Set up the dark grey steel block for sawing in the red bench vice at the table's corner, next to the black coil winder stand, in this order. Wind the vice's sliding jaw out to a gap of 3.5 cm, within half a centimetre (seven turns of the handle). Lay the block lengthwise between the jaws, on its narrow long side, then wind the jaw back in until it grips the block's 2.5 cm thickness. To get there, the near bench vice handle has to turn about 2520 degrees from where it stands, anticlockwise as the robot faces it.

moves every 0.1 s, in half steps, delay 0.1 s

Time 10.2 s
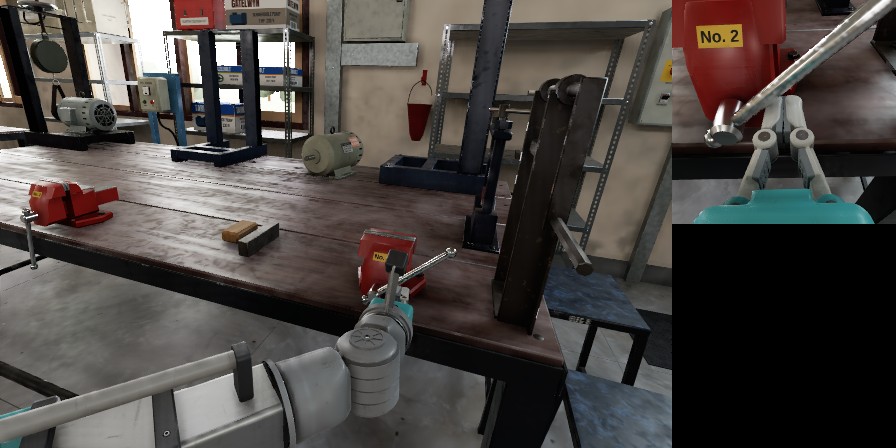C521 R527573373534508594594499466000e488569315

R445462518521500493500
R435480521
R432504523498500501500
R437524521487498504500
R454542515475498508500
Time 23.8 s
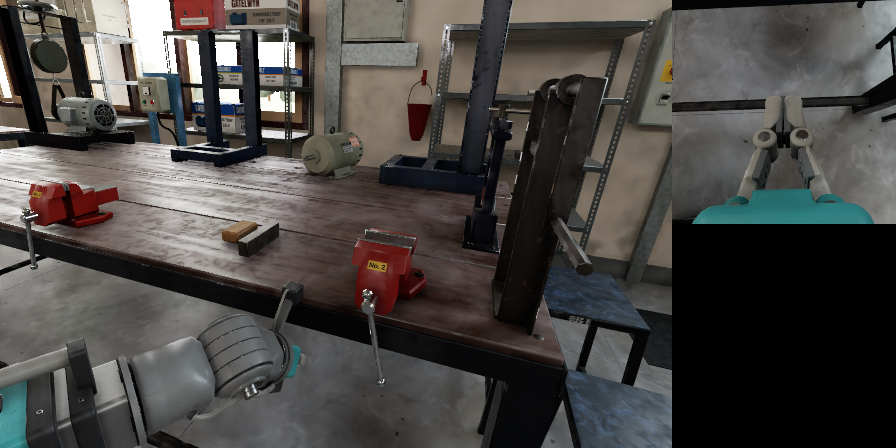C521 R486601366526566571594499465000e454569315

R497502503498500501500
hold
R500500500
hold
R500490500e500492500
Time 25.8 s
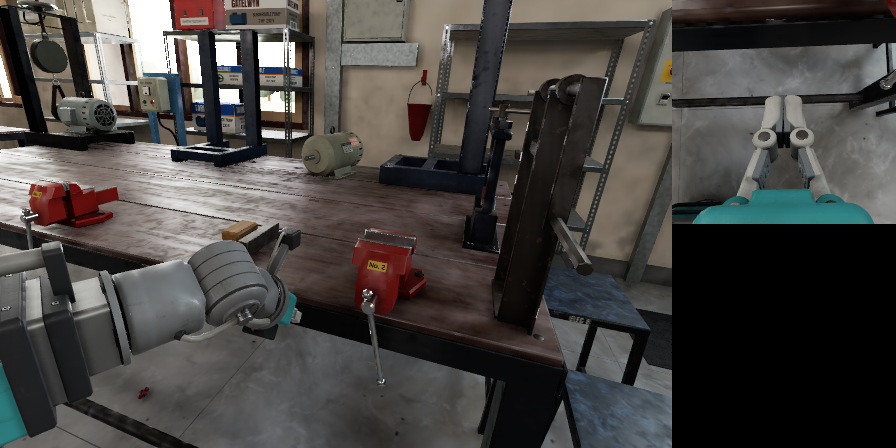C521 R485581367525568569594500466000e454547317

R455498561502500499540
R445498575502500499540
R439498583502500499540
R439496583
R440496581502500499500
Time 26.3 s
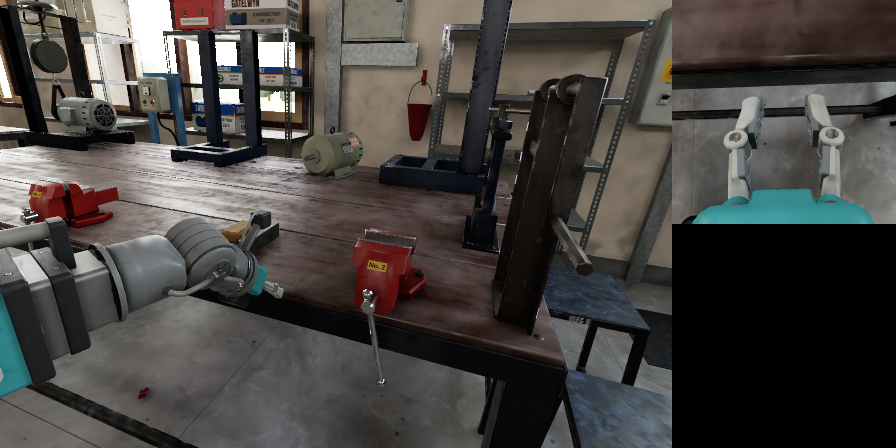C521 R470580386526567569594500465034e443547331

R441496583
R439498583502498499500
R440498581
R448498572
R457496561503500501500
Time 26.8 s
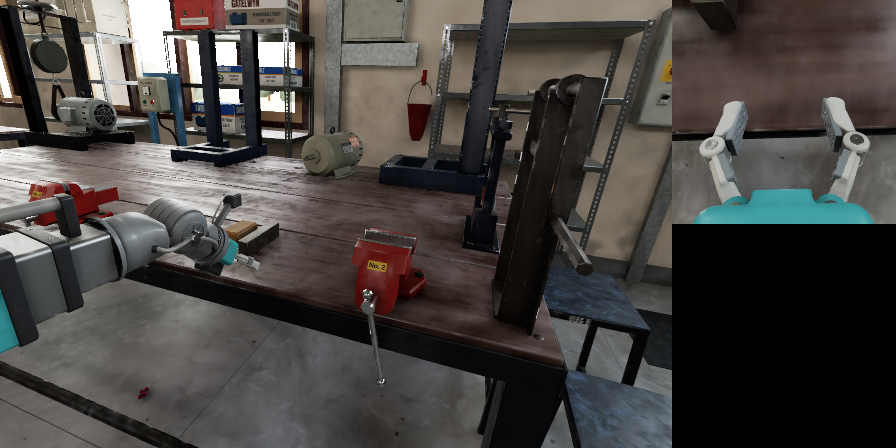C521 R454580408526566570594499466052e431548350

R466498545
R477500531
R489498516
hold
hold
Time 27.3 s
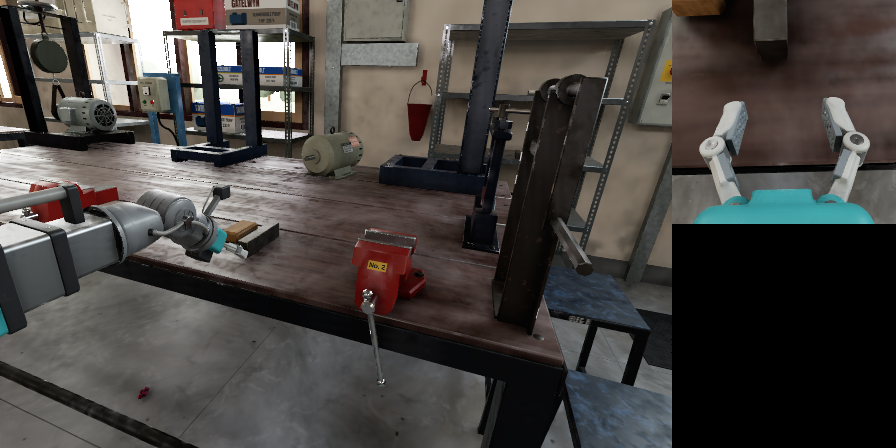C521 R447579417526566571594500465052e424547360

hold
R503504516498500501500
R507508534494500502500
R511512551491500503500
R516514560489502504500
R519514557491502503500
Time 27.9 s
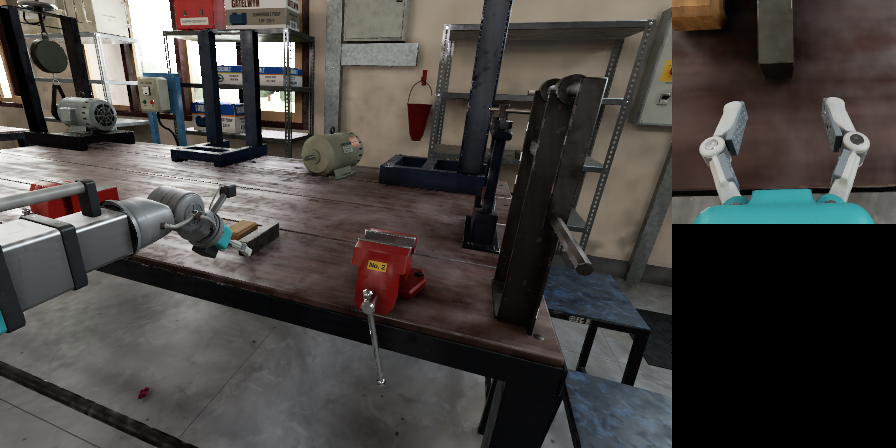C521 R448581424525569568594500466052e426547367

R518512547491500503500
R513508534492500503500
R510504524494500502500
R506502513
R501500504
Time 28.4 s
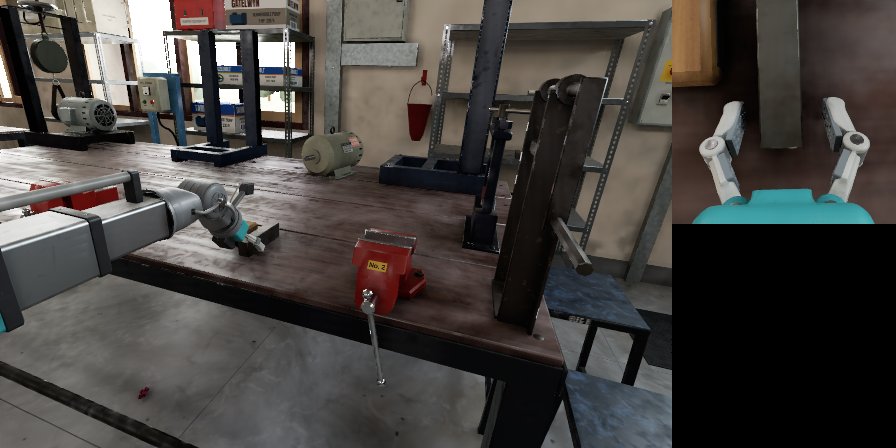C521 R452584436524574562594500465052e431547382

hold
R500498500500500500460
R500500500500500500460
R500500500500500500460
R500500500500500500460
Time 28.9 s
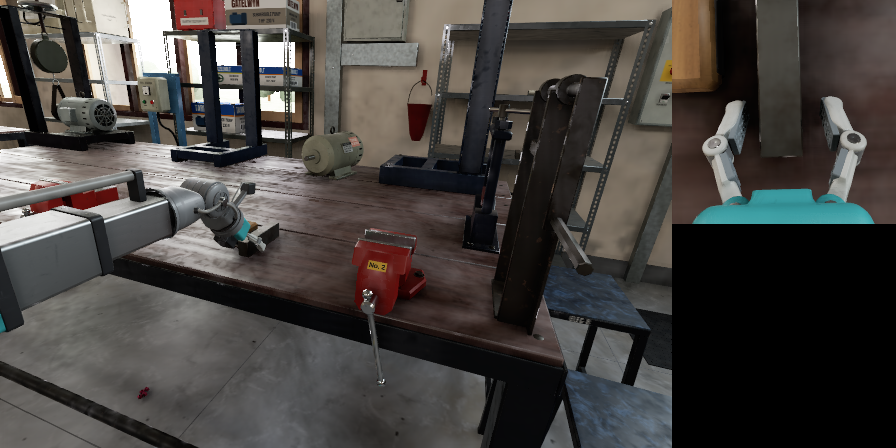C521 R452584436524575562594500465047e432548383

R500500500500500500461
hold
hold
hold
hold
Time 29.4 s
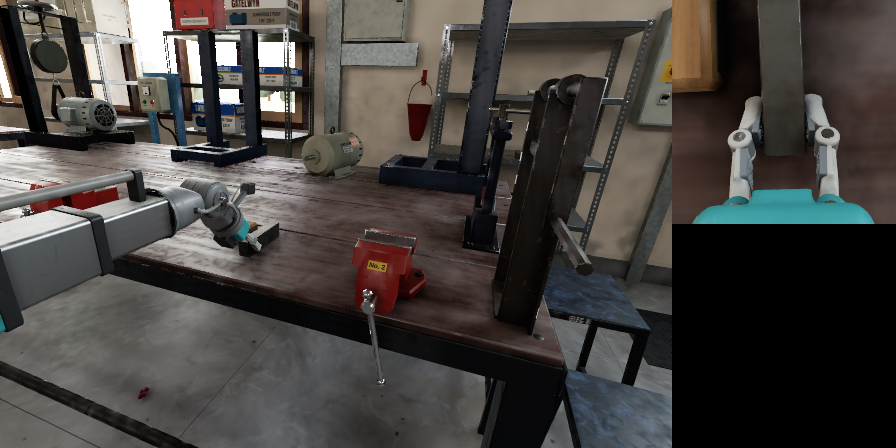C521 R452584436524575562594500465025e431548383

hold
R502496499
R502488499e502490499
R500476500e500478500
R500462500e499466498
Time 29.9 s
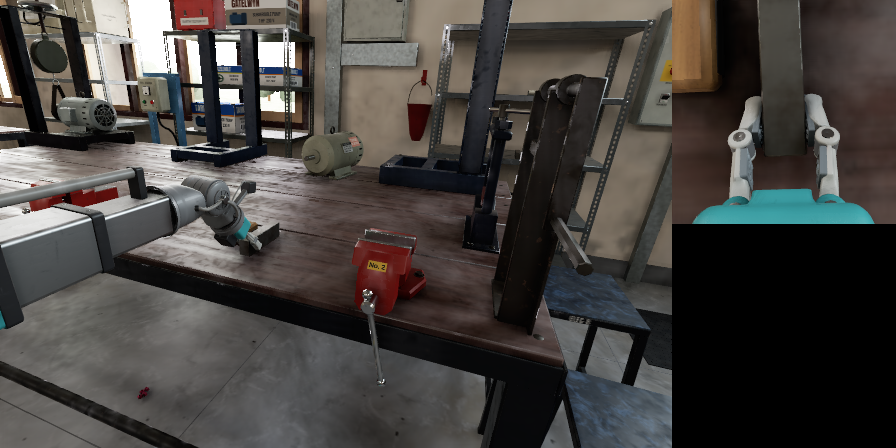C521 R453583436523575562594500465025e432547383

R499452498e498460494
R499438496e496456489
R499434496504500499500e496456487
R499440496e497456491
R497442499e498456494
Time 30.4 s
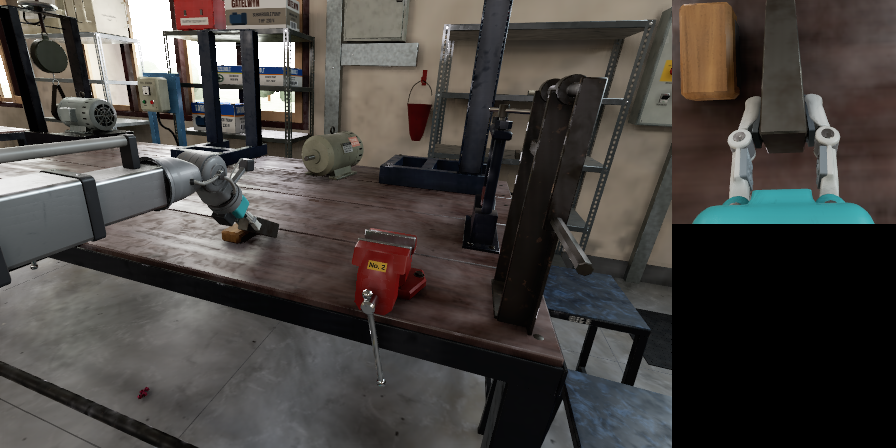C521 R453570436524574563594500465025e431535382

R497444499e499456496
R499442496e498456494
R499442498e501456496
R499442498e499456496
R499444498e499456496
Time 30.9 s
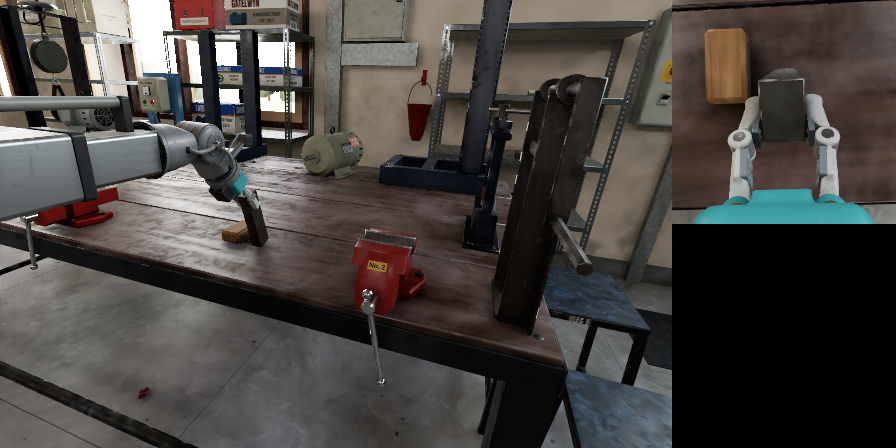C521 R452559436524573564594500465025e431523382

R499444498e499456496
R499442498e499456496
R499442498e499456496
R499444496e499456496
R499448496e499456498
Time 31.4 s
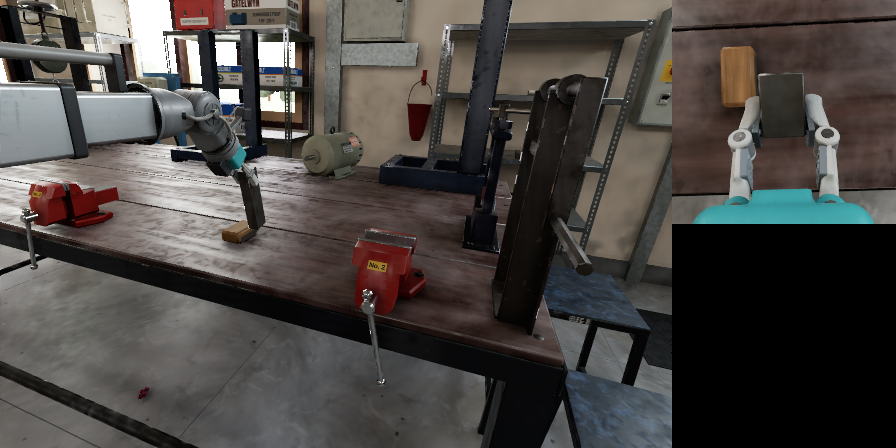C521 R453545436524573564594500465025e431510382

R499456498e501456502
R499466498e501468502
Re501486502
hold
R499498498
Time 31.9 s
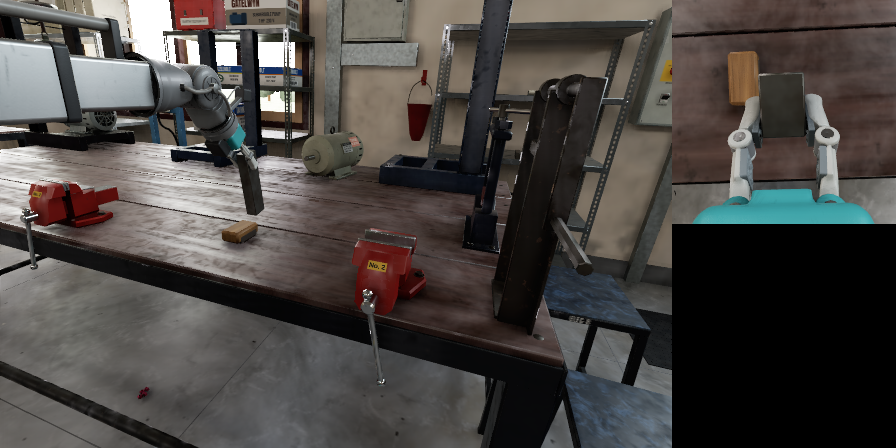C521 R452537436524575562594500465025e432501382

hold
hold
R506494494502506499500
R515494487504514499500
R524494477504524499500
R533492472506530498500
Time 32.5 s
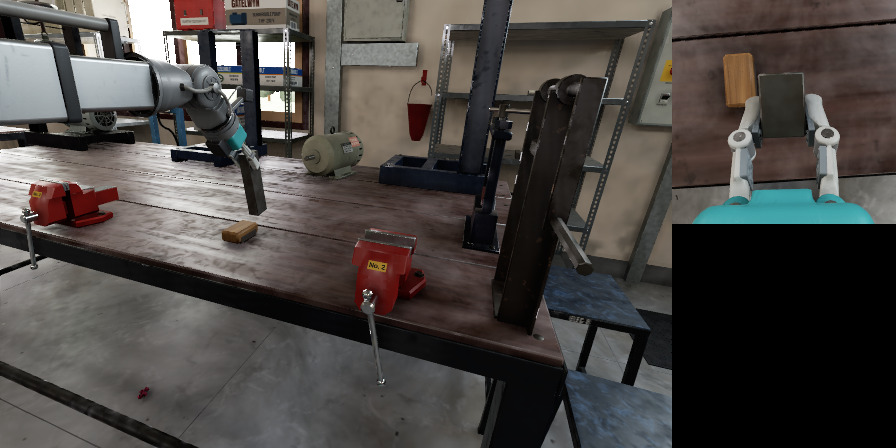C521 R454537435527574562592500460025e432501382

R538490468505534496500
R540490468505536496500
R542488467507538496500
R543488465507538496500
R542488463506536494500
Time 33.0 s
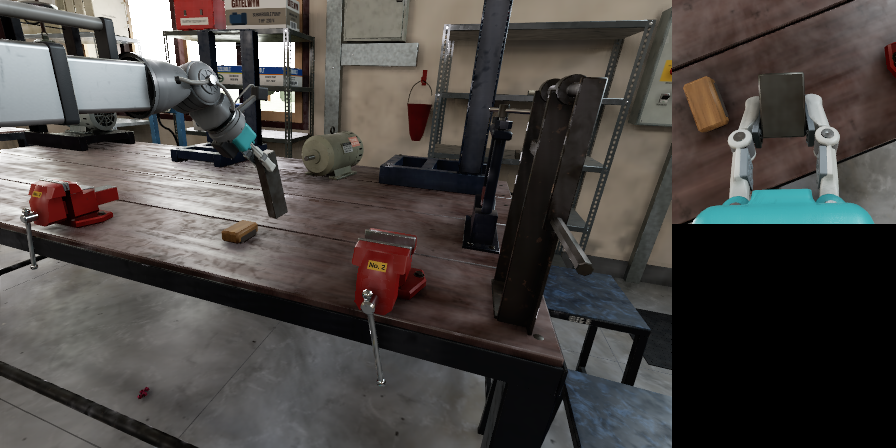C521 R464536429545571554577500436025e432501379

R543486465506536494500
R543486465506536492500
R543486465506536492500
R542484463505536490500
R542482461504536488500
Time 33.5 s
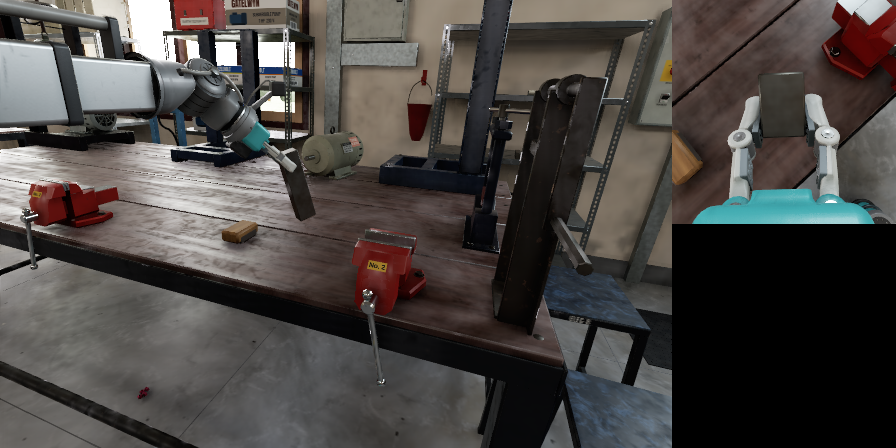C521 R477533418566566536547500412025e435501378

R539478460504534486500
R539476460504534486500
R541476459504534486500
R544476460503534484500
R550478460501536485500
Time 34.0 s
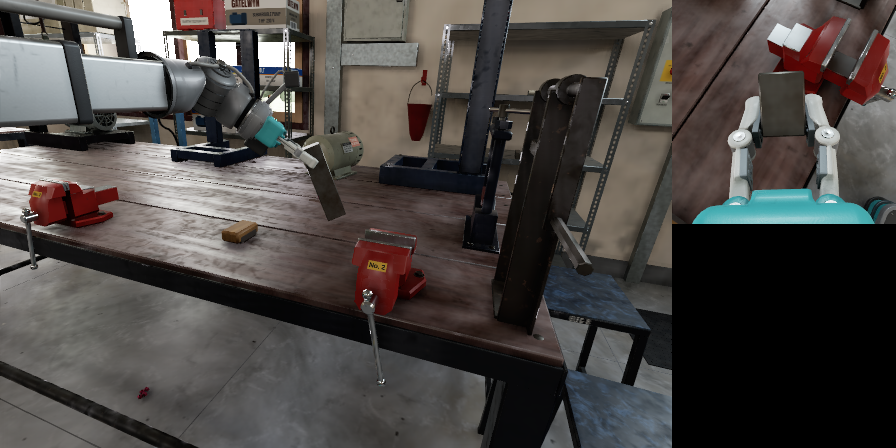C521 R489529408581557513516500401025e439501379

R556480460499536485500
R569484460501536489500
R580488461499534492500
R583490464498528494500
R575492467499524496500
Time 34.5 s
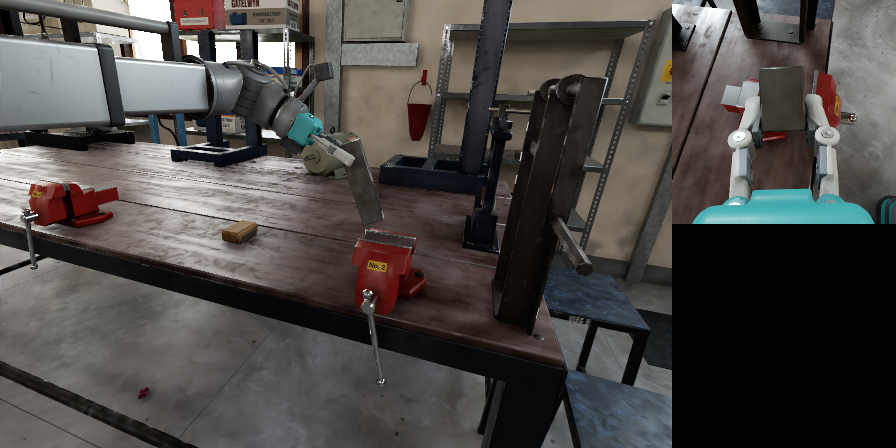C521 R507525397585550485482501402025e453501383

R560494472499518498500
R549494477499514498500
R537494484499510498500
R526494489499506498500
R511494494
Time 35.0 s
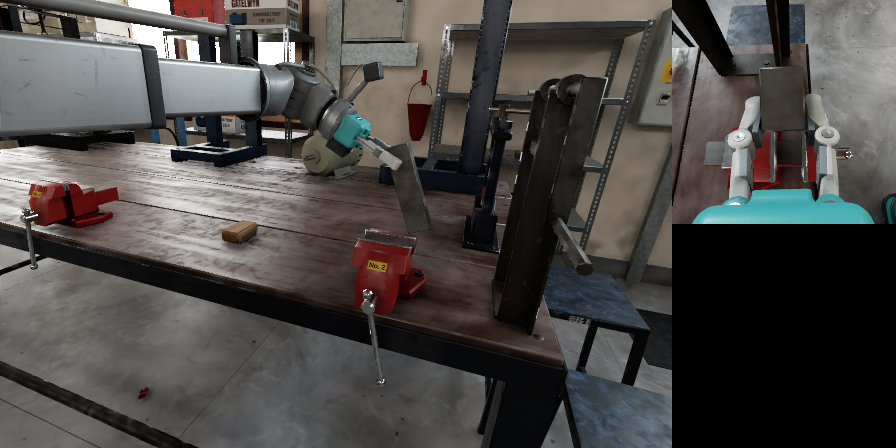C521 R523525391582549472467501406025e469501384

R501494497
hold
R498494501497500497500
hold
R497496499
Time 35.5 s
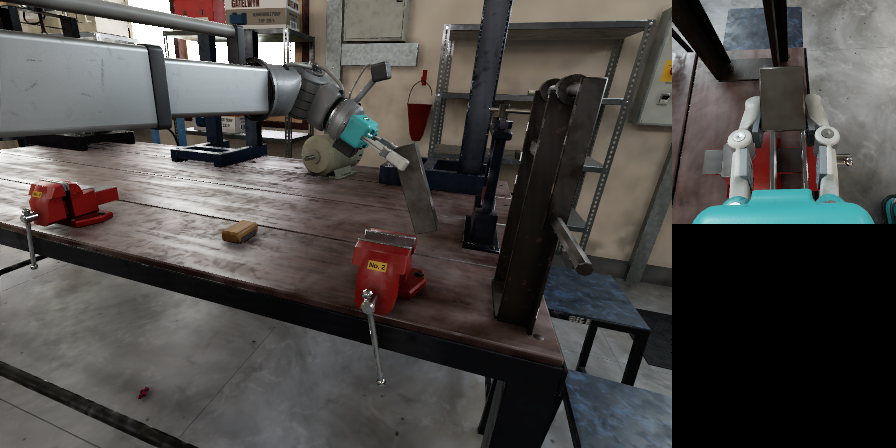C521 R526525390582549470465500406025e471501384

R497504499e498512501
R497518499e499526503
R498534501e501536502
R498548501e501544502
R497552499e503544501
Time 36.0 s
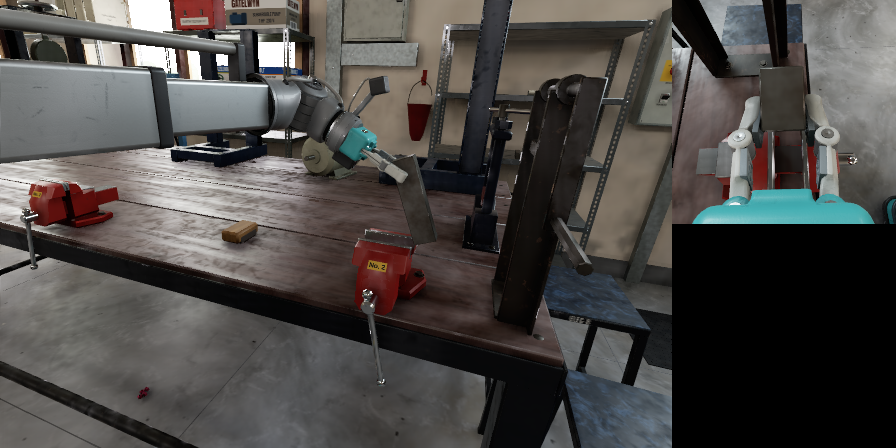C521 R525530390582548470465500406025e471506384

R497548499e500544500
R497544499e501542502
R498544501e499542503
R498538501e499544503
R497526499e497536503
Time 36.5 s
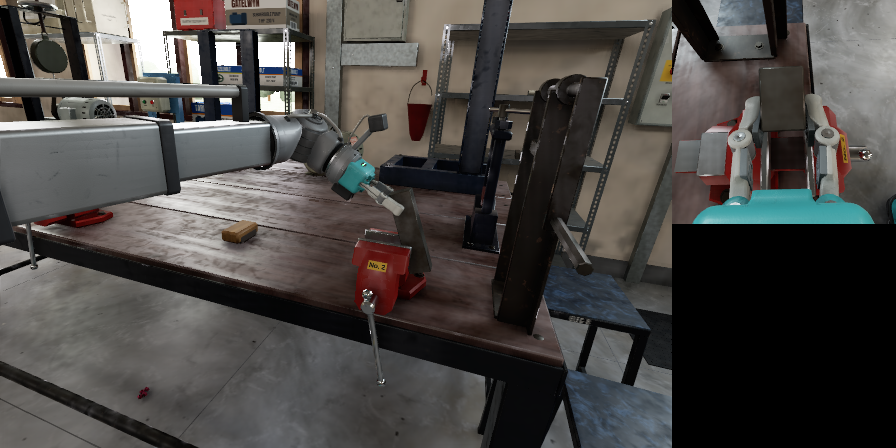C521 R526543390581550470465500406025e471518384

R497508499
hold
hold
hold
R489494504
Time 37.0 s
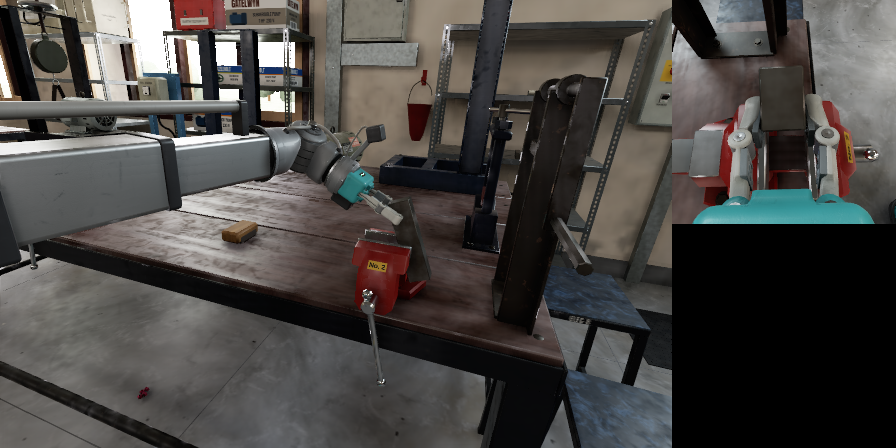C521 R525547390582548470465500406025e471523384

R476496510
R465502514501500502500
R457506516502500506500
R455510517503500508500
R451518518506500513500
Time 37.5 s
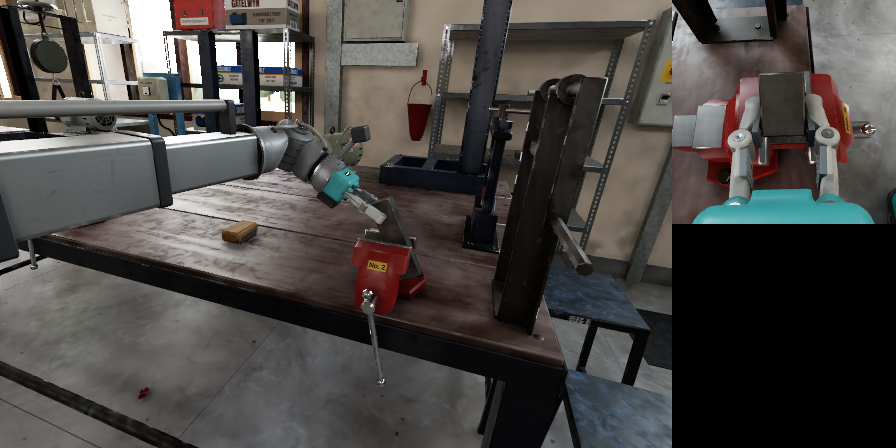C521 R518548393581550470465500406025e466523386

R455524517508500516500
R461528515507500521500
R472530509508500523500
R485530505509498522500
R494530502510500524500
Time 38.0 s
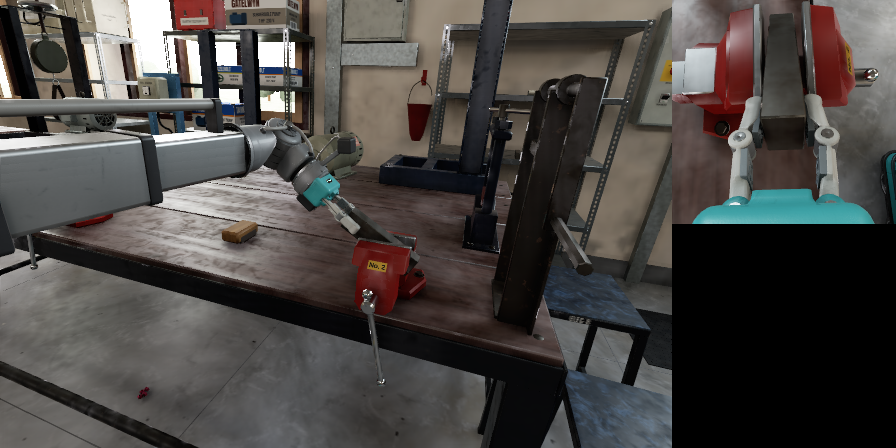C521 R509554396573563472465500406025e461523388

R501528502510500524500
R502526499507500521500
R502520499506500517500
R502516499506500513500
R504510499504500511500
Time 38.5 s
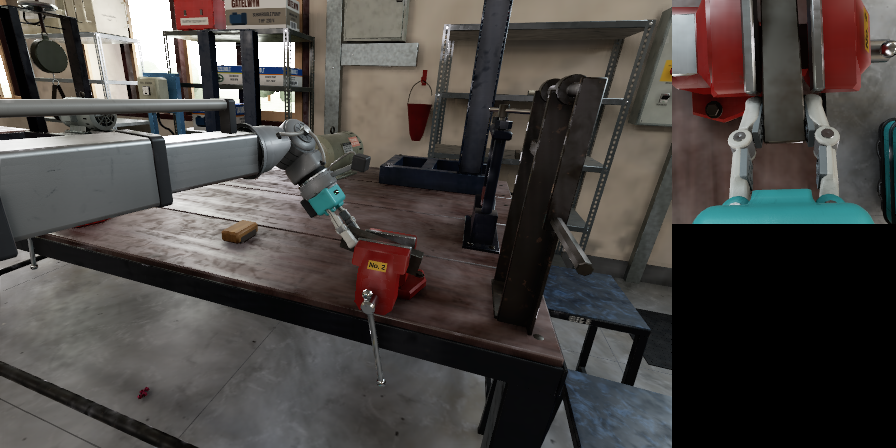C521 R509561397559578478465500406025e466523386

R503506497
R501502497501500502500
hold
hold
R502508499503500508500
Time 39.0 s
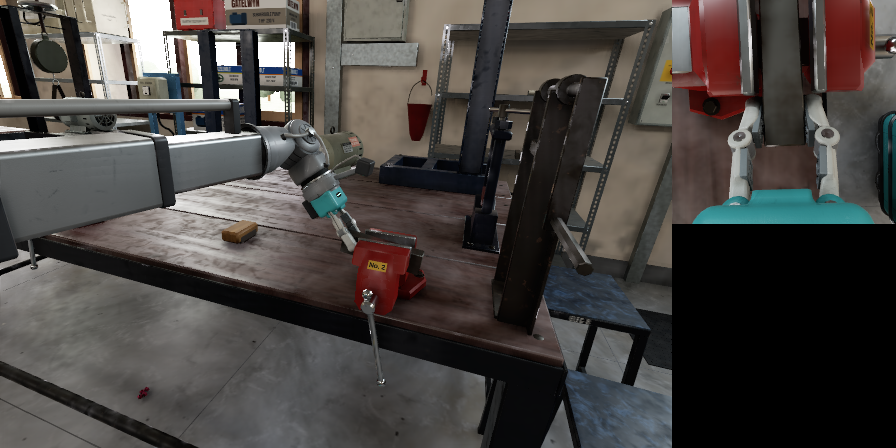C521 R509562396556580479465500406025e468523386

R504518499507500515521
R504514499506500513500
hold
hold
hold
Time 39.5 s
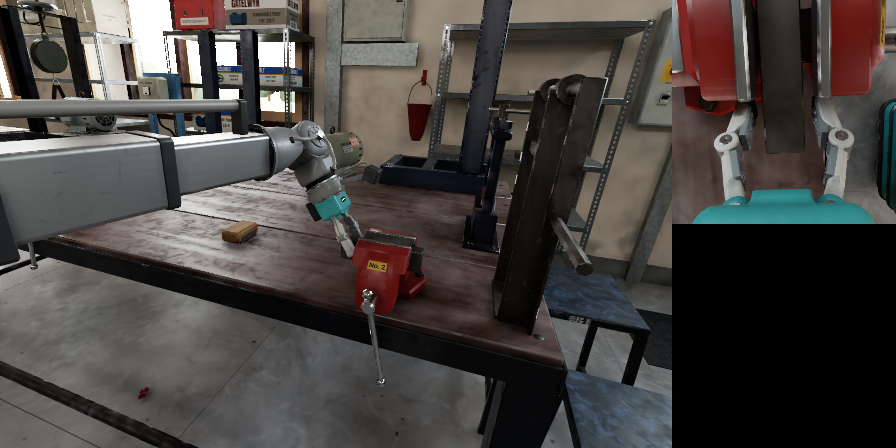C521 R510564396550585482465500406039e471523385

hold
R498500501499500498500
R485492505496498493500
R468484511493496485500
R450474514492494475500
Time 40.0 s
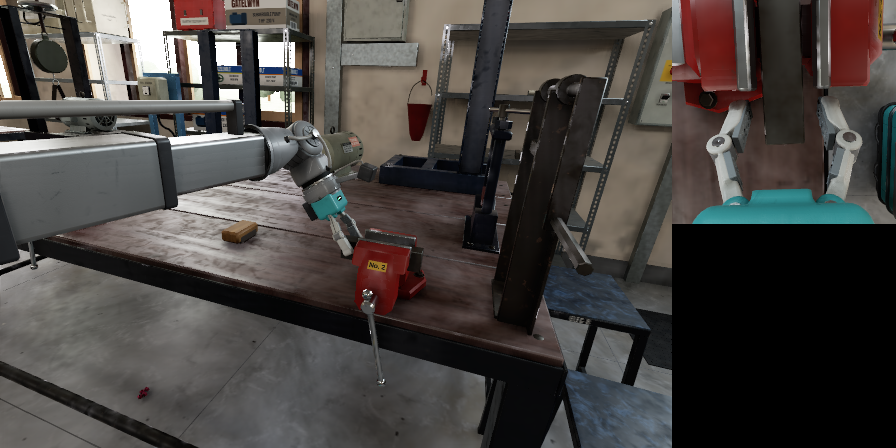C521 R507563397553582481466500406046e469523385

R443468512491490472500
R451470497492480475500
R468476479496472482500
R481486460498468488500
R485492448498466494460
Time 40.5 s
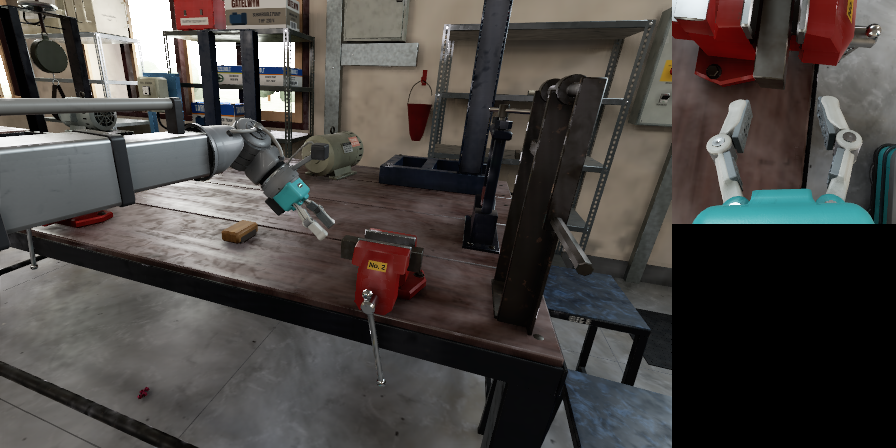C521 R496556396572568488483500401046e449523382

R485496442499464496460
R487496441501464497460
R489498441501464497460
R490498444499464498500
R491498448499464498500
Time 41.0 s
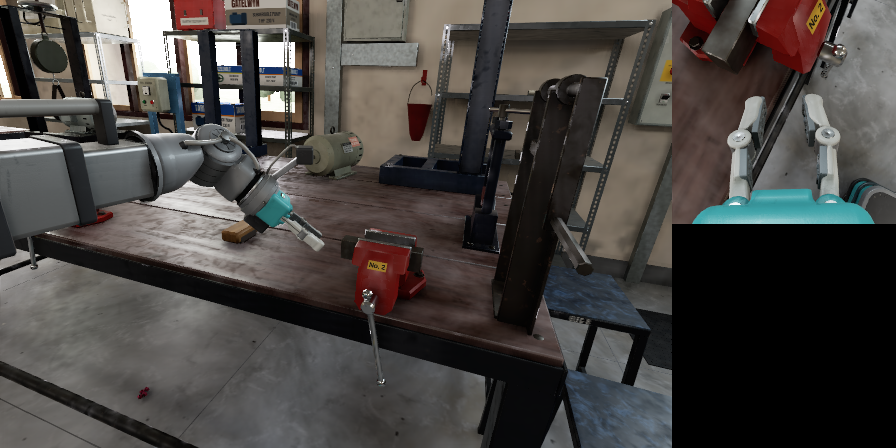C521 R492555380574566513517500401021e443523355

R495498453501464497500
R501496460501466497500
R506496466501466497500
R513494470503466495500
R521494468503466495500
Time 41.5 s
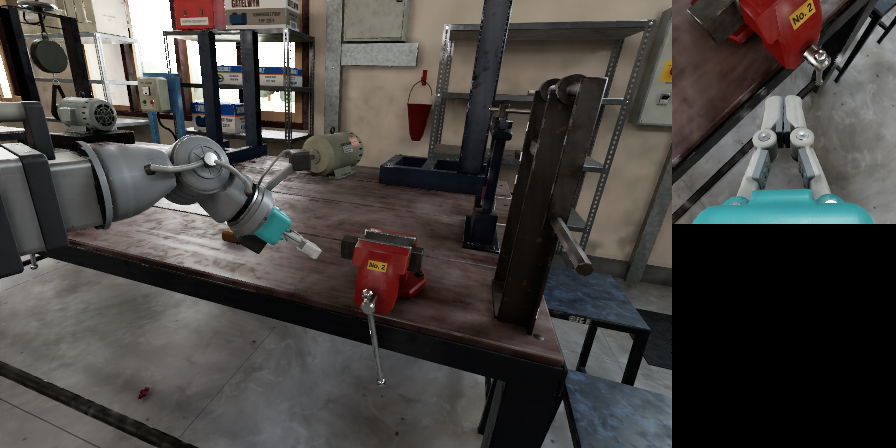C521 R492554369567564537549500413000e443523333

R525496468501468497500
R528496470501470497500
R533494472503472497500
R535492472504472494500
R539492472504472494500
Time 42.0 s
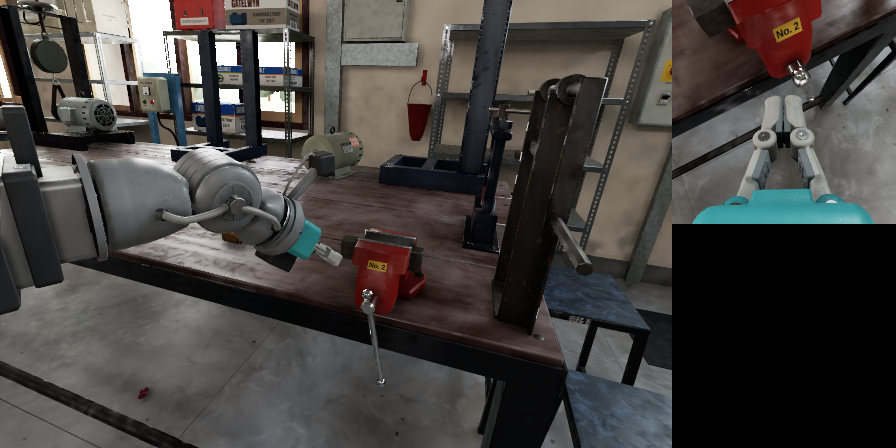C521 R499553361557561555570500428000e453523318

R543492471505472496500
R551492470505470496500
R557492469505468496500
R556492471505470496500
R549492477505474496500
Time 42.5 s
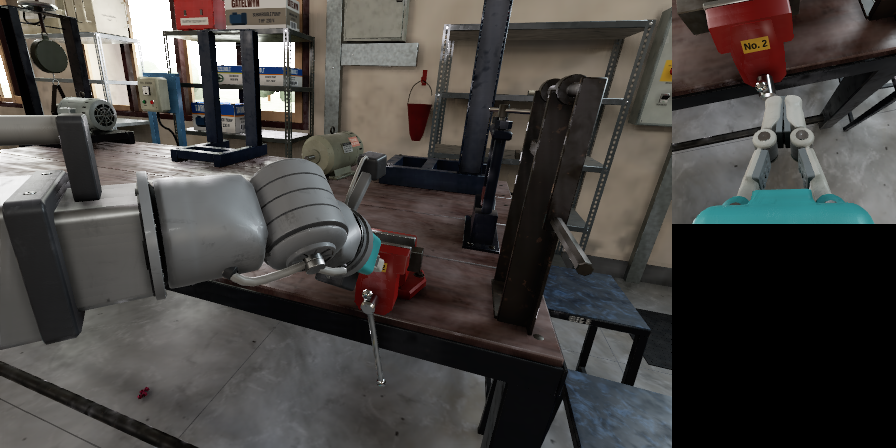C521 R514550352539556573588500453000e471523305

R539494483503480497500
R528496489504486499500
R515496495
hold
hold
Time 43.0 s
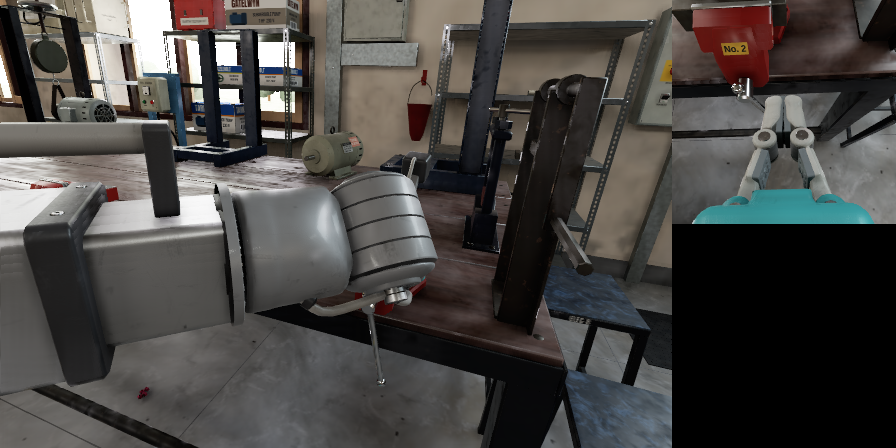C521 R522549349530553580594500465000e485523300

hold
R500502500
R500508500
R500516500e500516500
R500528500e500528500
R500540500e500538500
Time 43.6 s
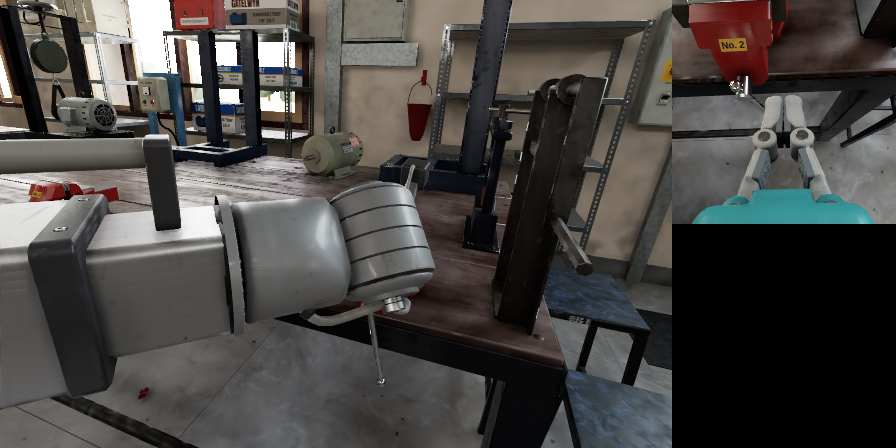C521 R522551349530553580594500465000e485525300

R500552500e501544502
R500560500e501544504
R500554500e501544502
R500550500e500544500
R499550498e500544500
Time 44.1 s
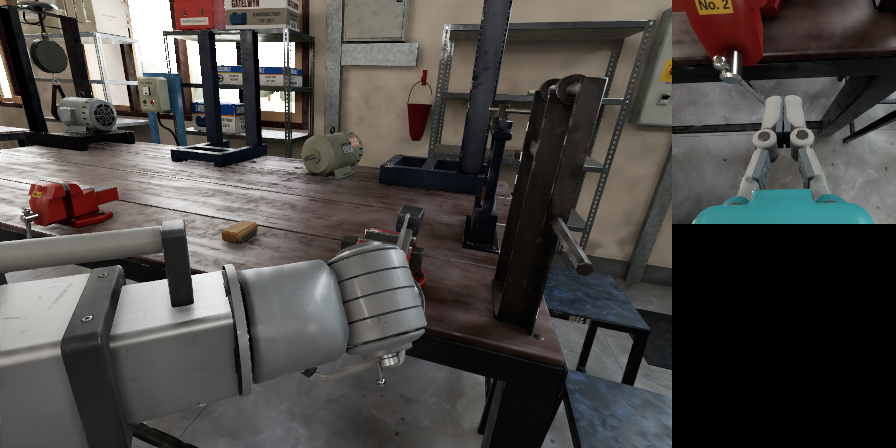C521 R522564349529554579594500465000e485537300

R500552500e500544500
R500550500e500544500
R500550500e500544500
R500550500e500544500
R500552500e501544502
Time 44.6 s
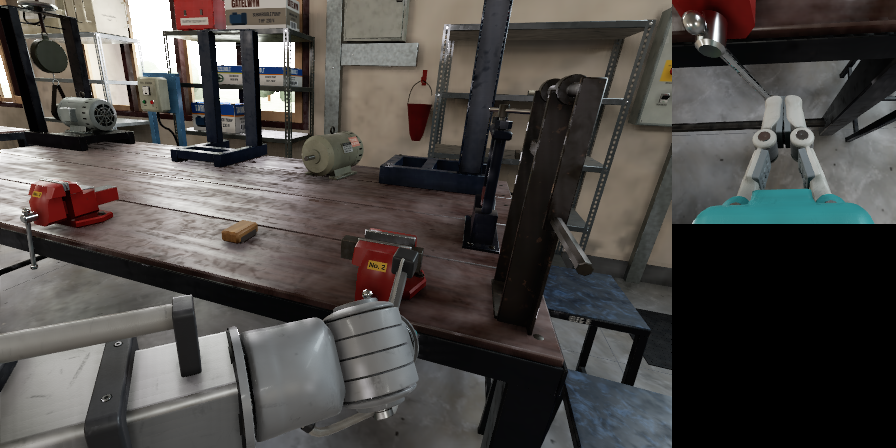C521 R522577349529554579594500465000e485549300

R500550500e500544500
R500548500e500544500
R500546500e499544498
R500538500e499542496
R500524500e499528498
